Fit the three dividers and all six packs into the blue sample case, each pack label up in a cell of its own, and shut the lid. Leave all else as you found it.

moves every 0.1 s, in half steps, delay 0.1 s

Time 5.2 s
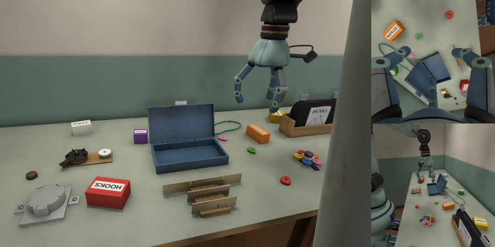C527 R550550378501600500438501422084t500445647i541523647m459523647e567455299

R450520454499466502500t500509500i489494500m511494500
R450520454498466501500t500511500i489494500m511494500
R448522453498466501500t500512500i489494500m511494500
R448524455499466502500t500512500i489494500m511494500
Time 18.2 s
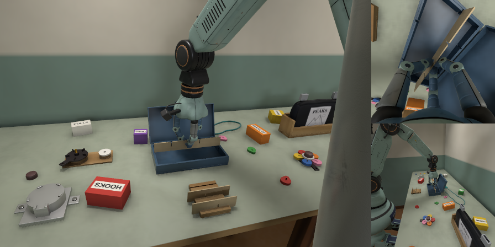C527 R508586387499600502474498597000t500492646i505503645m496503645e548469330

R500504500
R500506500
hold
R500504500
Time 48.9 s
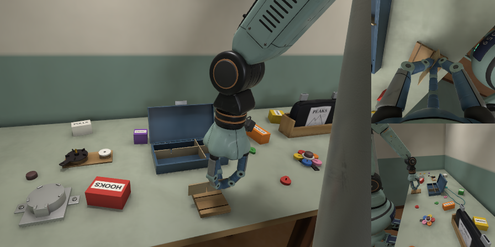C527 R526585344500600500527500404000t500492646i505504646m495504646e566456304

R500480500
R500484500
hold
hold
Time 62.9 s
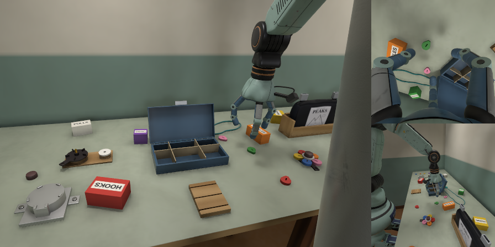C527 R559576398498600499407498463082t500451647i542525646m458524646e564464327

R546520576501496496500
R536522576501496498500
R526518565501496498500
R520514549
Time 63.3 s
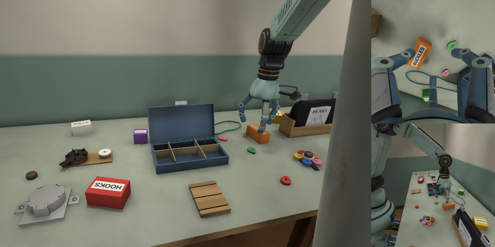C527 R566579412500600499408499461082t500451647i542525646m458524646e566470337

R511508530
R505504514
hold
hold
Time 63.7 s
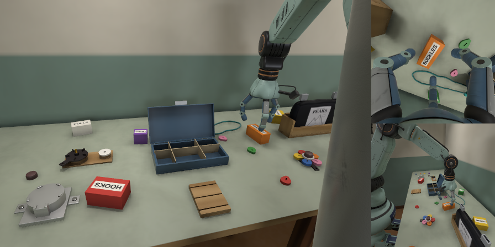C527 R569581418500600499408500460082t500451647i542525646m458524646e566474343

R498506499
R500514500
R500522500
R499528502
R499530502
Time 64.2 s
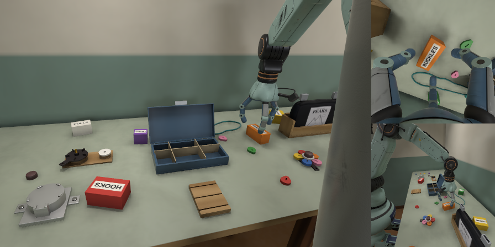C527 R569584418500600499408500460082t500451647i542525646m458524646e566475345

R501528502
R501522502
R499514502
R500506500
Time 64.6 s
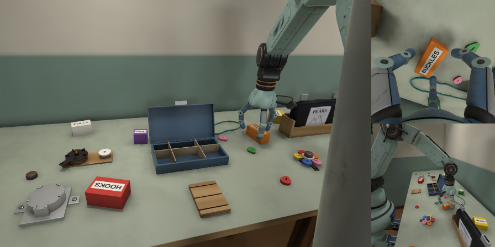C527 R569590418500600499408500460082t500451647i542525646m458524646e566477348

hold
hold
hold
Rt500505500i496497500m504498500
hold
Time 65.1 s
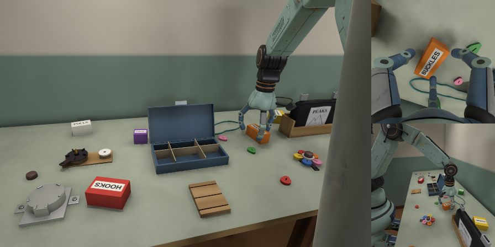C527 R569590418500600499408500460081t500451647i542525646m458524646e566477348

Rt500505500i496497500m504498500
Rt500505500i496498500m504498500
Rt500505500i496498500m504498500
Rt500505500i496498500m504498500
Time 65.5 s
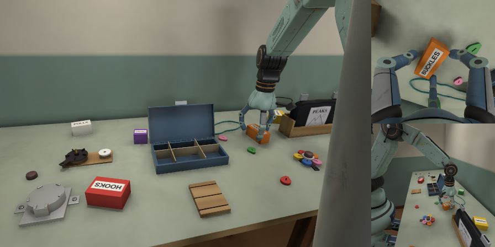C527 R569590418500600499408500460070t500458647i538522646m462522646e566477348

Rt500506500i496498500m504498500
Rt500506500i496498500m504498500
Rt500506500i496498500m504497500
Rt500506500i496498500m504497500
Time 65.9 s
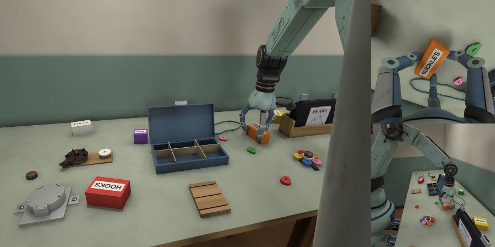C527 R569590418500600499408500460059t500465647i534519647m467520647e566477348

Rt500506500i496498500m504497500
Rt500501499i496497500m501500500
Rt500500499i496497500
Ri496497500m499500500
Rt500505499i498498499m504497499
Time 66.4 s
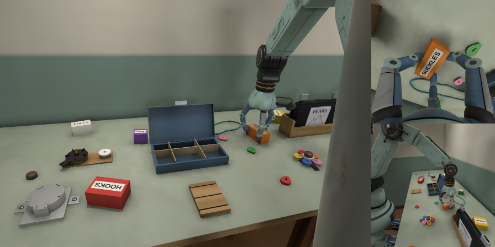C527 R569590418500600499408500460053t500467647i530518647m469519647e566477348

Rt500512497i491494497m511493497
Rt500517494i485490493m518489493
Rt500518494i483488492m518488493
Rt500519493i486487493m513488494
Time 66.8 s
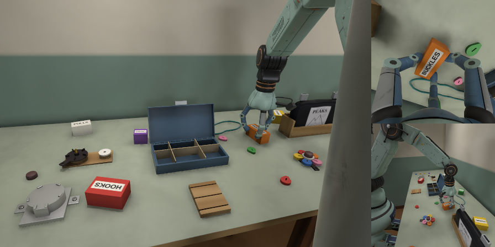C527 R569590418500600499408500460045t500469647i525517646m475517645e566477348

Rt500518494i493487496m505488497
Ri496487498m502488498
Ri497487498m502487498
Ri498486497m502487497
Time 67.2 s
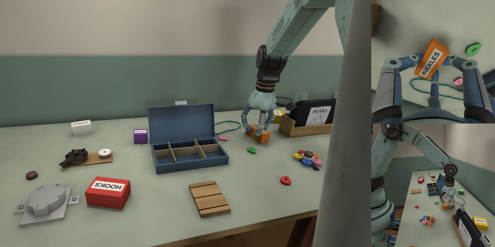C527 R569590418500600499408500460037t500468647i518516644m481516644e566477348

R500498500i491490495m509490495
R500492500
R500484500
R500478500
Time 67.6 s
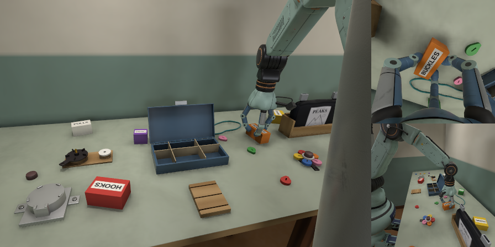C527 R569590418500600499408500460037t500468647i517516644m482516644e566477347

R498472499
R497466497
R496462493
R495462488
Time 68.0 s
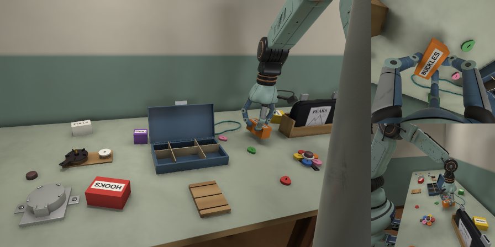C527 R568584418500600499408500460036t500469647i517516644m482516644e566475345

R493470486
R493476488i493489495
R496486491499500502500
hold
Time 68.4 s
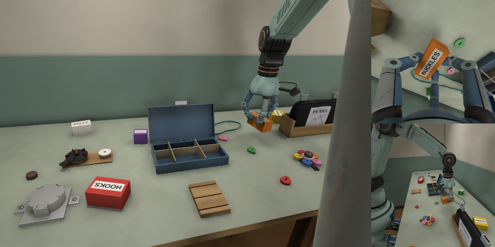C527 R567577415500600500408500460036t500468647i517516644m482516644e566471340

R500498500
hold
hold
R494500492500506500500i494488496m507489496
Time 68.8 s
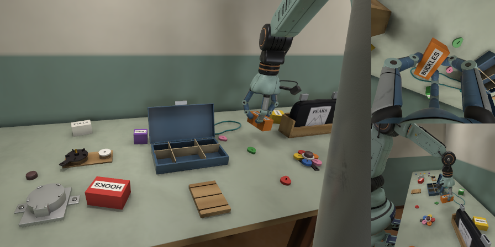C527 R567576415500600500408499460036t500468647i517516644m482516644e566471339

R487500486500514500500
R479498476500522500500
R473498468498530499500
R468496463498536499500
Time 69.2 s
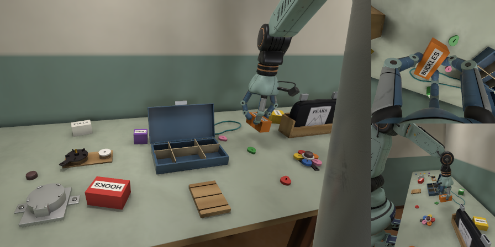C527 R564576411500600500404499472036t500468647i517516644m482516644e565469336

R467498462498536499500
R466498464498536499500
R464500466498536499500
R462500465498538499500
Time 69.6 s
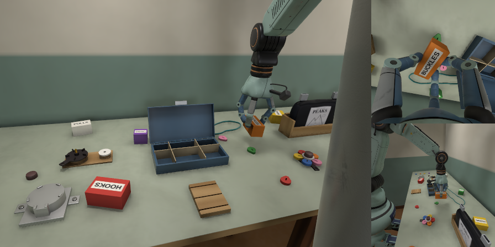C527 R557576404500600499400500496036t500468647i517516644m482516644e563466331

R461500467498536499500
R458498472498536499500
R457498476498538499500i494487495
R454500478498538499500
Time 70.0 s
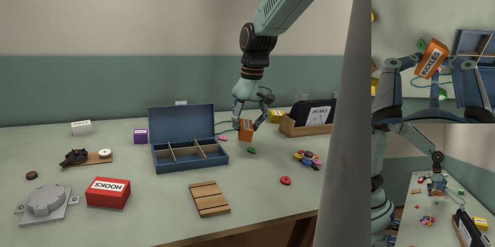C527 R549576397500600498403501523036t500468647i517516644m482516644e561464327

R454500479500536500500i492490495m508490495
R453500483500536500500
R452500485498538499500
R450502487498538499500
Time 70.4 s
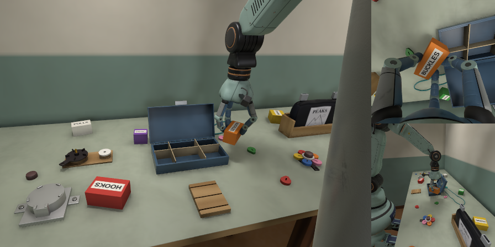C527 R539576392501600498413502550036t500468647i517516644m483516644e559464325

R450502487498538499500
R452502487498536499500
R450502487500536500500
R450502487500536500500
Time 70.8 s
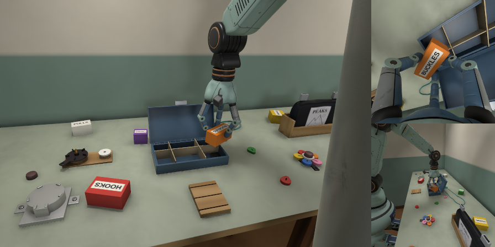C527 R528576389501600496431503572036t500469647i516516643m483516643e556465326

R450502487498538499500
R451502489498536499500
R452504494500536500500
R454508502501536498500
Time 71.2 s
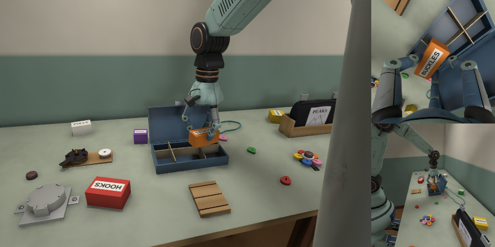C527 R517576386501600495453504588036t500469647i516516643m483516643e553466327

R455514513498530499500
R463516523500516500500
R470516527500506500500
R480514520
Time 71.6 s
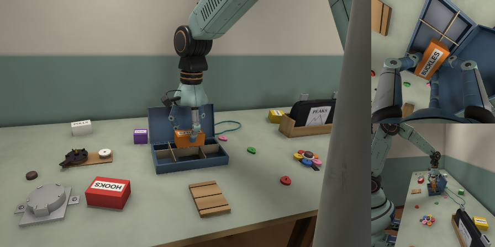C527 R507579389501600495473505596036t500469647i516516643m483516643e548469331

R488510513
R494504507
hold
hold
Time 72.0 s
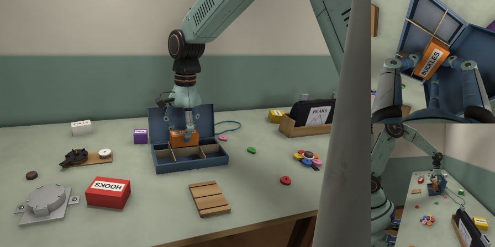C527 R504581392501600495473505596036t500469647i516516643m483516643e545472335

hold
R499500502
R501500504
R501502504501498502500
hold
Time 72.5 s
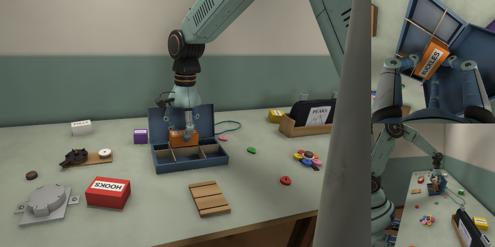C527 R504581393501600495473505596036t500469647i516516643m483516643e545472335

R499504502
hold
R500504500
R500504500
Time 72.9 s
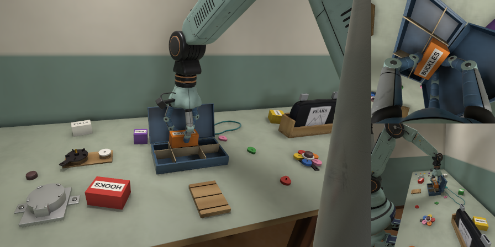C527 R504582393500600496472504596036t500469647i516516643m483516643e545473335

R500506500
hold
R500504500
R500504500
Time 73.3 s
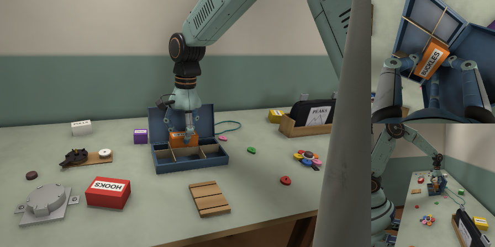C527 R504583393500600496472504596036t500469647i516516643m483516643e545473336

R500504500
R500504500
R500504500
R500506500
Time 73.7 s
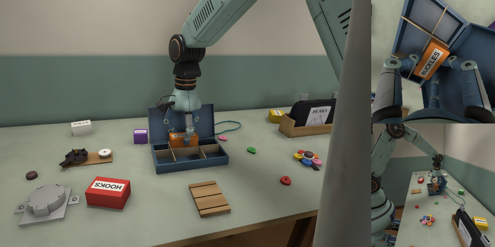C527 R504584393500600496472504596035t500468647i516516643m483516643e545473336

R500508500
R500510500
R500508500
R500506500
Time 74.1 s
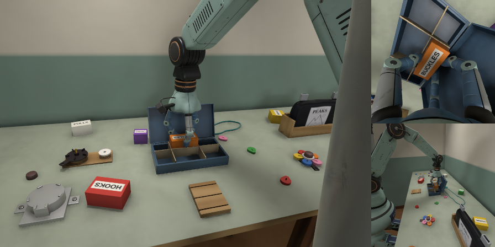C527 R504586393500600496472504596035t500468647i516516643m483516643e544474337

Ri494489496m506490497
hold
hold
hold
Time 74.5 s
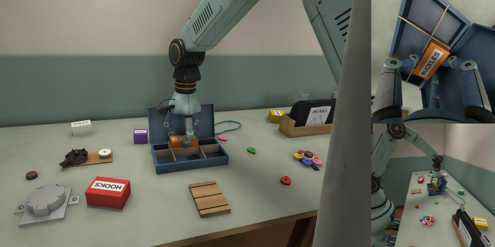C527 R504586393500600496472504596035t500468647i516516643m483516643e544474337

R500502500
hold
R502502501
R502502501
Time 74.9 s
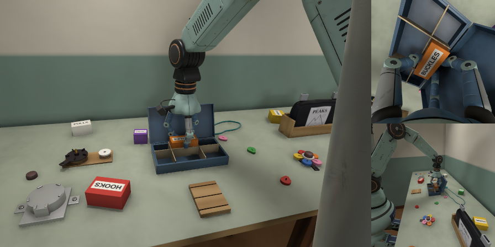C527 R504587393500600496472504596035t500468647i516516643m483516644e544474337

R500502500
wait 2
Rt500514496i495493497m505493497
Rt500505499i499497499m502497499
Rt500499500i501500500m499500500
